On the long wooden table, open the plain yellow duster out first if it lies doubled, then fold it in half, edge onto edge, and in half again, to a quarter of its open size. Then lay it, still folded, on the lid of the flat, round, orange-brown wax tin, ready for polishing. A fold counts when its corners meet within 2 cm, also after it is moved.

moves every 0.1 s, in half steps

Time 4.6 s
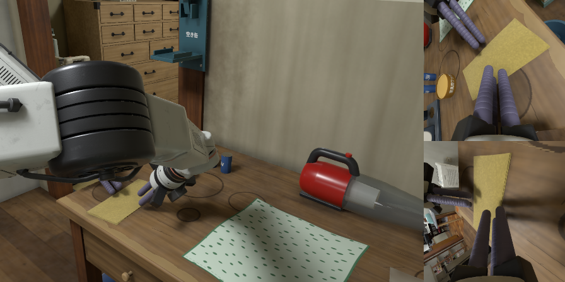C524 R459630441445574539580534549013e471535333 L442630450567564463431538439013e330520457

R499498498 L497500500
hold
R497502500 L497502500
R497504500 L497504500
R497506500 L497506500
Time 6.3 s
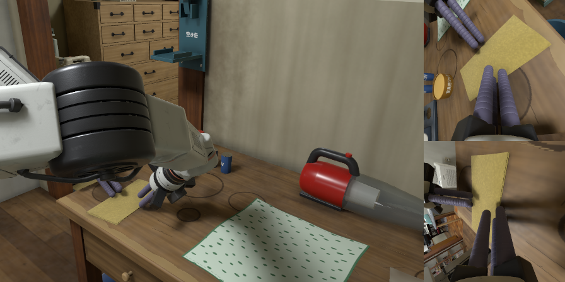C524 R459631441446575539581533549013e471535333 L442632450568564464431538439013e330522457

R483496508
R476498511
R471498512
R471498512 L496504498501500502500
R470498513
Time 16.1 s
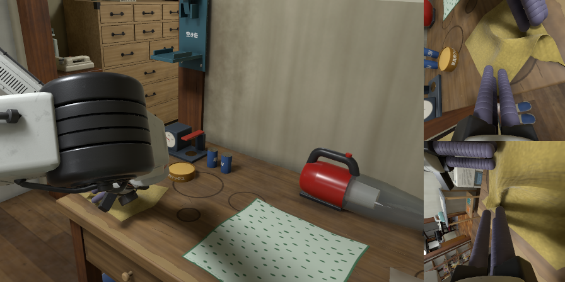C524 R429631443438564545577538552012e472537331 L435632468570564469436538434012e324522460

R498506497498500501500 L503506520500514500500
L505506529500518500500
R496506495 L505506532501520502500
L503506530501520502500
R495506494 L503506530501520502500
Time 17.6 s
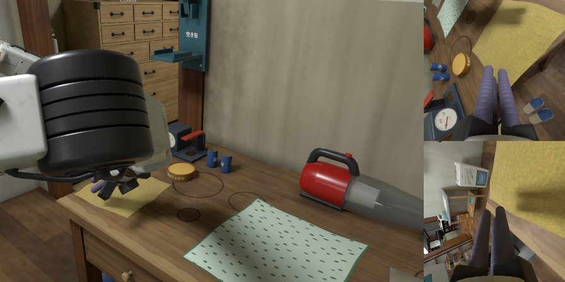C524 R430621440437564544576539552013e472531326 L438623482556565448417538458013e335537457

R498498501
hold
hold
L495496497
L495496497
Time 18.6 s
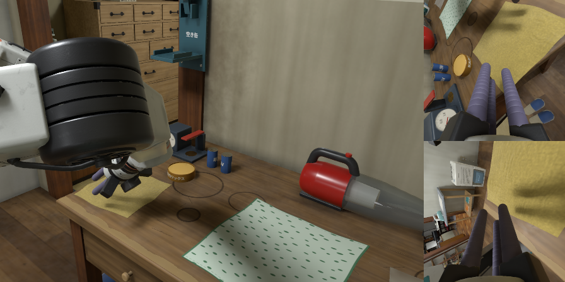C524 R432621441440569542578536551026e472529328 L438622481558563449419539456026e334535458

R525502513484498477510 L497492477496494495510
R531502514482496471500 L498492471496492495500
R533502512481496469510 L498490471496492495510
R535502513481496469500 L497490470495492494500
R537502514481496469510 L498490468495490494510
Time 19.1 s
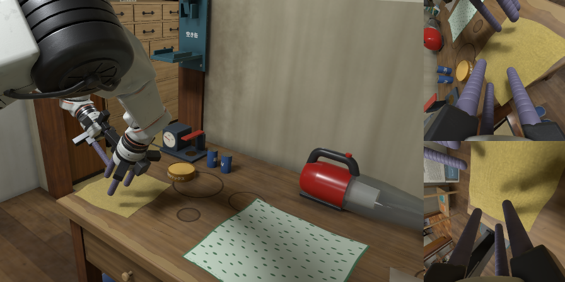C524 R442623445460588526584523549052e463515343 L438620473565558451425541448051e329527459

R535502513481498469500 L499490470497490492500
R535502513482498468510 L499488470497492492511
R535500513481496466500 L498490471495492494500
R535500513481496469509 L499490470496492495508
R535498513482496471500 L498492471496492495500
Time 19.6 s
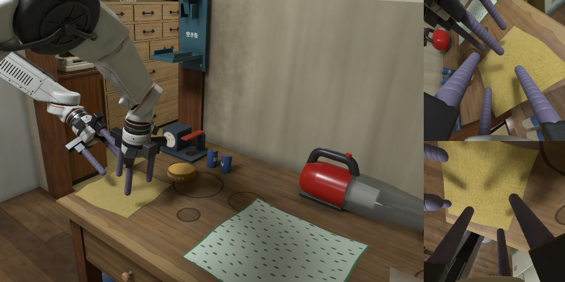C524 R452623449487599508587507549076e449506360 L439618465572553455432543441076e322523461

R533500510483496472504 L499490473495492494504
R523498507488498479500 L500492480496494495500
R514498504492500486500 L497494487
hold
R500498497
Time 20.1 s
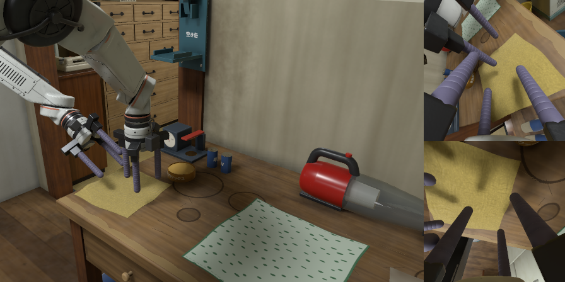C524 R457623451501600499587500550080e440506369 L439617461575550457435543438080e319522462

hold
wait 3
L500500497
L502500499
L502498499
hold
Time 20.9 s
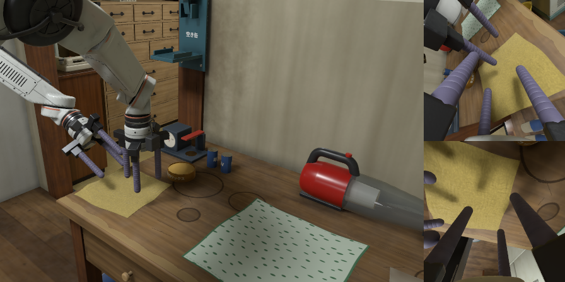C524 R457623451501600500587500550080e440506369 L439617462575550457435543438080e319522462

R499498498
hold
R499506498499498498500 L500506497499498498500
R497522500e504526512 L502520496
R495536504 L502534496500498500500
R495542504500498500500 L503542495
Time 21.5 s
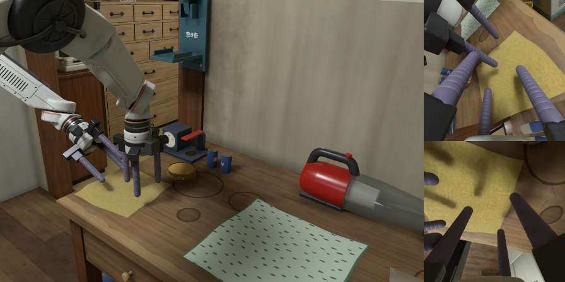C524 R457628451501600499586499551080e440509371 L440621461576550457436543437080e320526463

R497538502 L502538496500498500500
R496526501 L500526497
R493512501 L503514495
R488506501 L509504493
R485504504 L511502491
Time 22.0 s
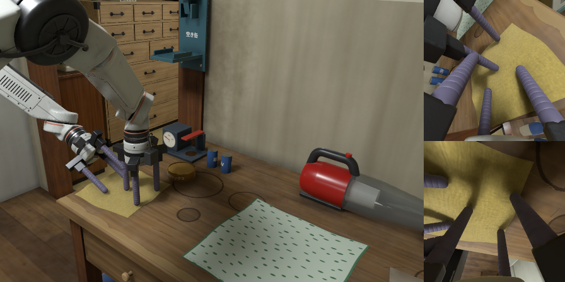C524 R456634452502600499586499552080e440513373 L441628460576549458436543436080e322531463

R482504506 L513502490
R482504506 L515500490
R482504506 L515500490
R484502505 L513498490
R485500504 L509496493
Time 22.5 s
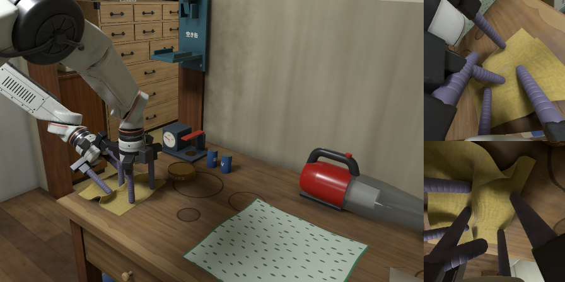C524 R452634455501600499586499552080e438513375 L445628458576550458436543436080e325532462

R490498503 L506494495
R493496501 L503494495
R492488499 L501486494
R487476500 L495474494
R482464499 L491462495
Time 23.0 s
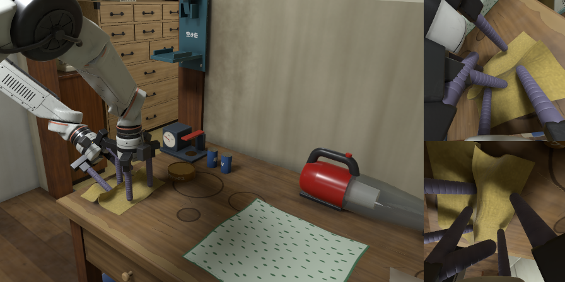C524 R450632455502600499586499552080e437511375 L445625458576550458436543436080e324529462

R478456497 L487454493
R475450497500502500500 L484448492
R472446497500506500500 L479444493500506500500e488460494
R468442498500508500500 L477440493500510500500e493458491
R463442496500512500500 L474440493499512498500e493462491
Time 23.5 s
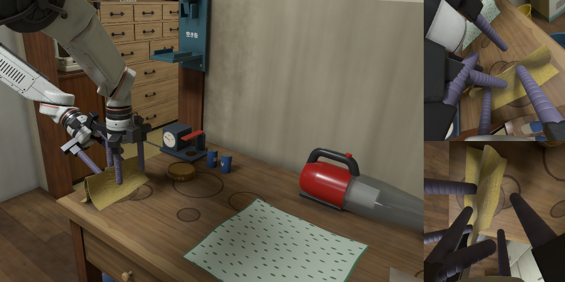C524 R445619454502600499587499549080e433501372 L439612457574550456434543439080e319518461

R461454492500514500500 L471450492499514498500e488472494
R459472494500512500500 L468468492500512500500
R466488496500508500500 L477486493500508500500
L491494495
L501496494
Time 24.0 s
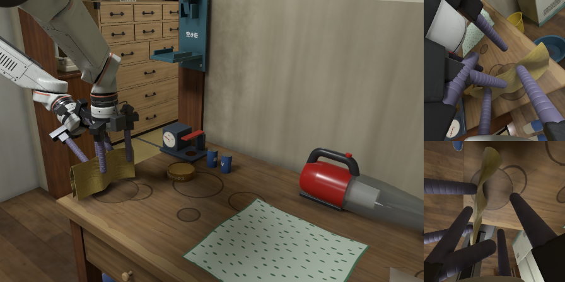C524 R437612453502600499591498541080e428494371 L432606457570550449429544445080e315513461

hold
hold
R493498498
hold
hold
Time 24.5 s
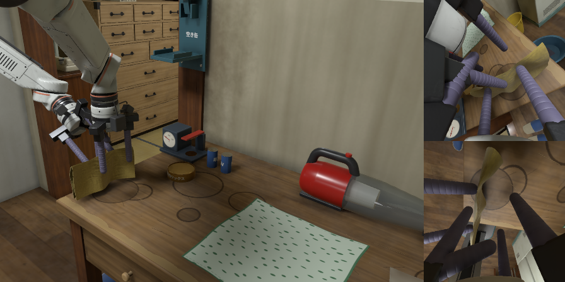C524 R437612453502600499591499541080e428494371 L432606457570550449429544445080e315512461

hold
hold
hold
hold
hold
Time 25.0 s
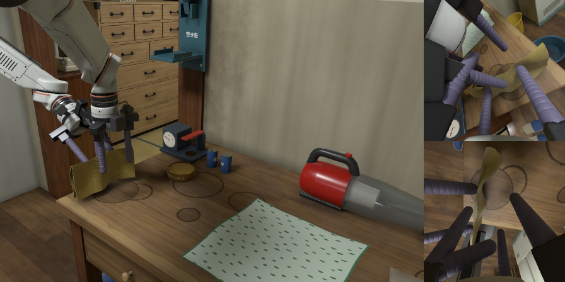C524 R437612453502600499591499541080e428494371 L432606457570550449429543445080e315512461

hold
hold
hold
R505508491 L514506486
R518520484 L526518477
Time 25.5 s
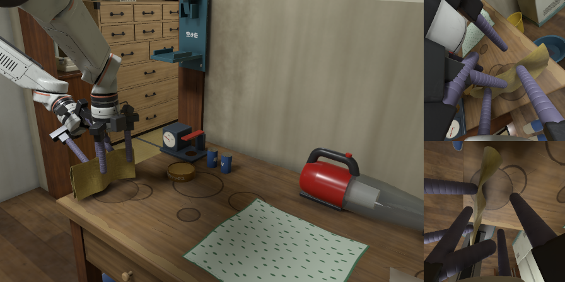C524 R438613453502600499591498541080e429494370 L433606456570550449429544445080e316513461

R527528476e528522496 L538526470
R535532473e532524492 L544528465
R537534469e528522493 L544530463
R537532469 L544530463
R535532470 L543530464
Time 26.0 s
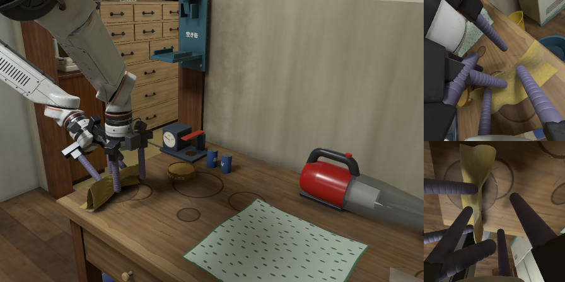C524 R448622445502600499591499541080e436498367 L443615449570550449429543444080e325520459

R533534471500500500500 L542530467
R529534475 L539530469
R526532477 L533530471
R521528478 L530526474
R520522480 L526520477
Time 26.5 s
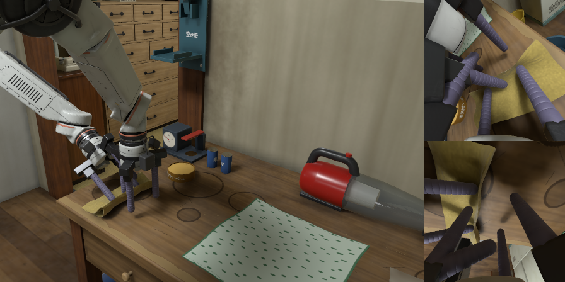C524 R458631438502600499591499541080e442502365 L453624442570550449429543445080e334529457

R521512481 L516512485
R524500479 L508506491
R527488476 L507502492
R527482479 L510498490
R525478480 L513496487
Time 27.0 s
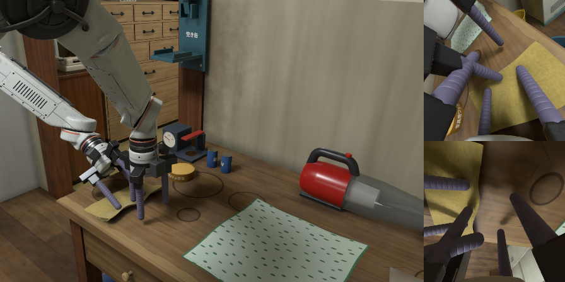C524 R465631433502600499591499541080e445502361 L456627439570550449429543445080e337532455

R524472479 L516498485
R519466482 L518496484
R514466486 L514488486
R508462491 L507470492
R503462495 L497452500
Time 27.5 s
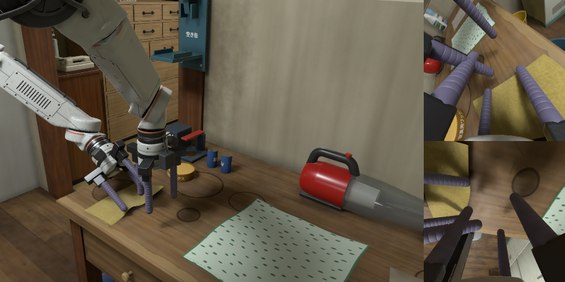C524 R470622429502600499591499541080e447497354 L461624435570550449429543444080e339531453

R499466498 L491450505
R497474500 L491458505
R497486500 L492476503
hold
L497498500
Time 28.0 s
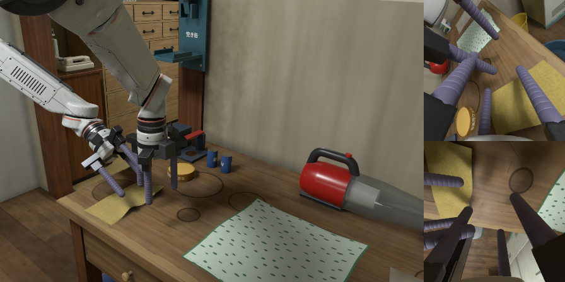C524 R470617429502600499591499541080e446495353 L459615436570550449429543444080e337524453

hold
R499496498
hold
L497496500
hold
hold
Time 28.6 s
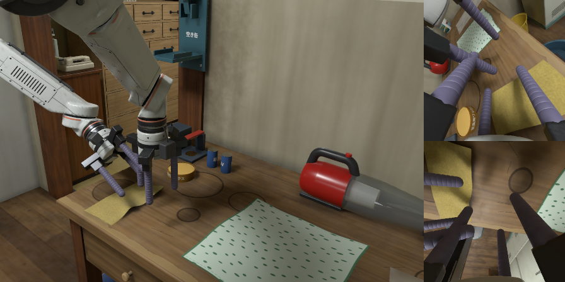C524 R470617429502600499591499541080e446495353 L459615437570550449429543444080e337524453

hold
R496498501500496500497 L492498496500496500497
R495498504500488500489 L485498491500488500489
R496498508500478500500 L475496484499478498500
R495496509502472499489e514518502 L467496478499472498493
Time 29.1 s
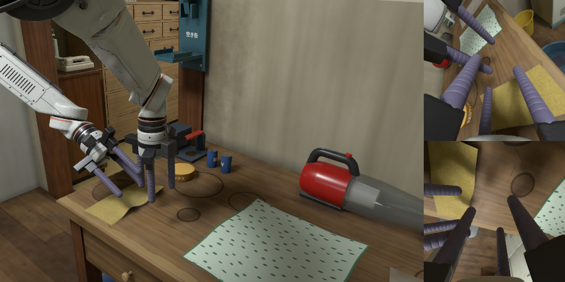C524 R470617430501600499586499551064e447496353 L456615434576549458437543436064e331522456

R492496509500474497500e512518503 L468498479500474500500e443516534
R492498506499478498500e509516505 L473500478500478500500e446538535
R495500507500478500500e507514505 L477502480500480500500
R494500505500480500500e505512503 L478504479500484500500
R491498505500484500500 L482502484500486500500
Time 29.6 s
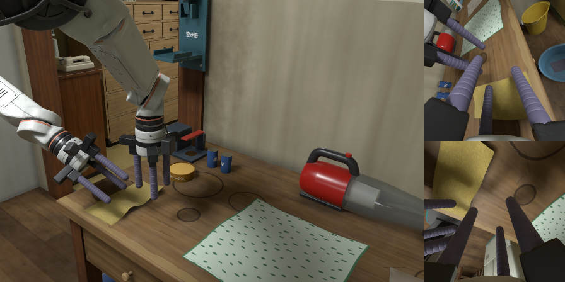C524 R468617432502600500573499568062e449498352 L450616429583550473450543425062e313538467

R491498502502486499497 L485498494500486500497
R491500502502486499500 L485500494500486500497e461588505
R490500500500486500500 L487500493500484500500e467580500
R488500501500484500500 L485502491502482499500
R484500502500478500500 L483502488502478499500
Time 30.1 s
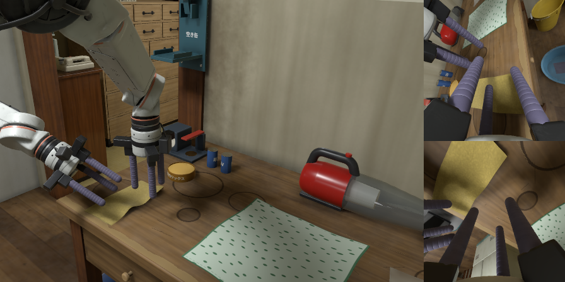C524 R466618433503600500562498579059e450499352 L446616427585550487462543418059e302561469

R482502504499472498500 L482502486500472500500
R480502503500468497500 L478502484500468500500
R477502503502466499500 L475502481502466499500
R477502503500466500500 L474502483500464497500e511554479
R478504504500466500500 L472502481502464499500e518548478
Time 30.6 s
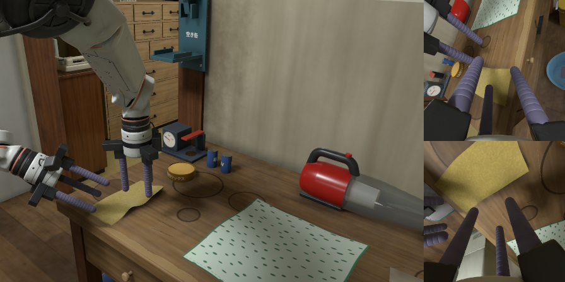C524 R460619435503600501534498594059e451500352 L439617423586550514489543410059e300577465

R477502506502464499500 L472504481502464499500e531532481
R475502504502464499500 L472504481502464499500e541522481
R475504504499466498500 L472504481501464502500e548518480
R475504504499466498500 L471504479501464502500
R472504504500464500500 L474506483501464502500
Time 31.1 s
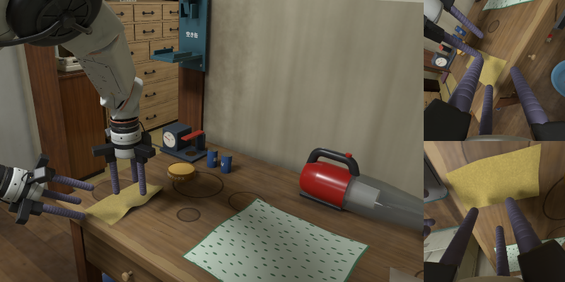C524 R454620436504600502500498600059e452502352 L432619418576550541520543412059e311584460

R470504501502464499500 L478508484501464502500
R466504499502466499500 L479510483501464502500
R463506498500466500500e507516502 L480508485503464500500
R462506497500466500500e508518504 L483506488503466500500
R468506498502470499500e505514503 L484508490501468502500
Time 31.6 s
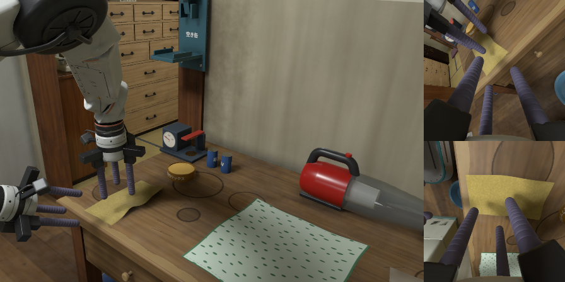C524 R445623436503600504468497595059e453504352 L427621414559549564547543423059e330581453

R474502500502476499500 L487504490501476502500
R482502499500484500500 L488502491501484502500
R489500499 L493500498500490500500
hold
L497498500
hold
